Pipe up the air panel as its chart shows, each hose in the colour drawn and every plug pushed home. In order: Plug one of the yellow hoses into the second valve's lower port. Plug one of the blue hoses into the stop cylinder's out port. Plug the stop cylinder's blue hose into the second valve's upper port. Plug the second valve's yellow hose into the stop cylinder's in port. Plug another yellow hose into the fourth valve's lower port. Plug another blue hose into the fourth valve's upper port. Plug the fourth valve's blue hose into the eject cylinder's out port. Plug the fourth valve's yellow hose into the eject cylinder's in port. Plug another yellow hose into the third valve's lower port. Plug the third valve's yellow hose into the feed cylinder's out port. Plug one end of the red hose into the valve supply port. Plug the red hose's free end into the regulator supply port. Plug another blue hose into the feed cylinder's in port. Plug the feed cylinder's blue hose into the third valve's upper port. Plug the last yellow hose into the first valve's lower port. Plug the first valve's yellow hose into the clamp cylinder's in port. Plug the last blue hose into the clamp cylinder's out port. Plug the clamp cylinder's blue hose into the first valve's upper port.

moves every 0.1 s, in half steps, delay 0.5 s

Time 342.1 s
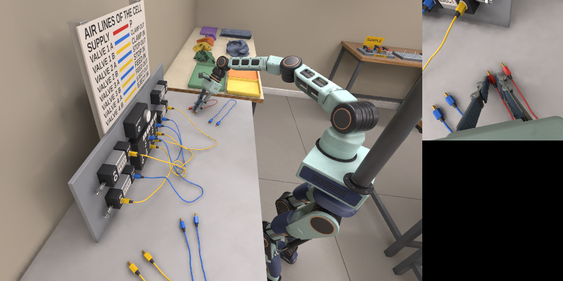C539 R490668532454585474450500587015e594591502

R502482500
R506456501
R510420499502502496500
R511400493501504494500
R515392486505508489500e517420488
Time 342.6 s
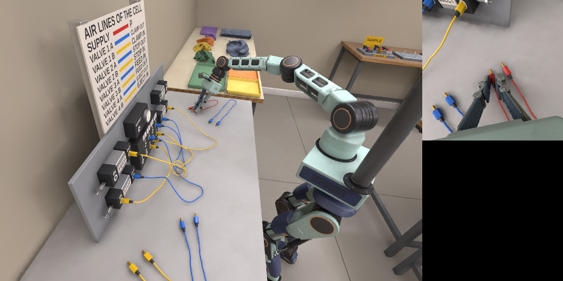C539 R490668532454585474450500587014e594591502

R516394482506512485500e514420482
R516394478506514483500e505414471
R516394476506514483500e496416464
R516394476506516483500e492424461
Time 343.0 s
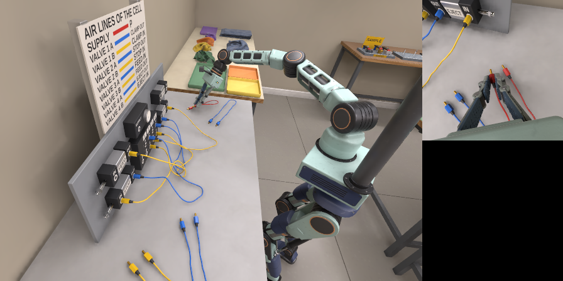C539 R492653531456586475452500587014e596581501

R516396476506516481500e483436458
R516394476506514481500e475444456
R515394472506514481500e471452455
R517396470504516481500
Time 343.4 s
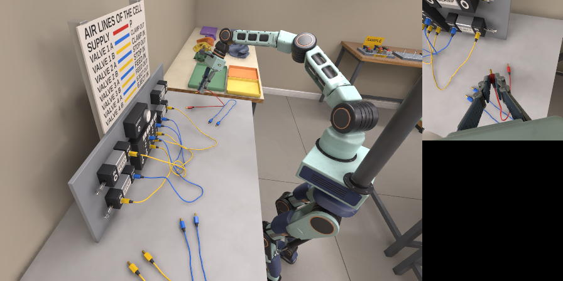C539 R495633528462591483460500591014e598567498

R520400466504516481500
R521404455504516481500
R524408447502516484500
R527416435502516486500
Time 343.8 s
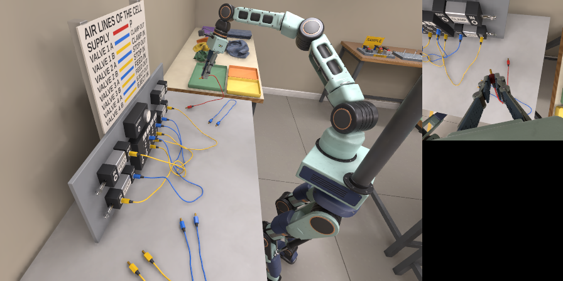C539 R498610522473596492470500596014e596551489

R530424428500516486500
R534434420501516488500
R533444412499516490500
R534456406499516490500e530458463
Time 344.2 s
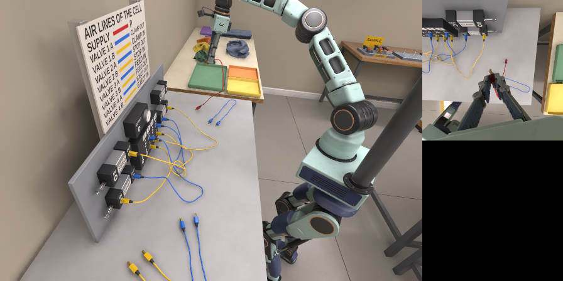C539 R503588514485599497483500598014e590542479

R530464402499514492500e532462462
R527478398497514494500
R525490393497514494500
R518504391498512496500
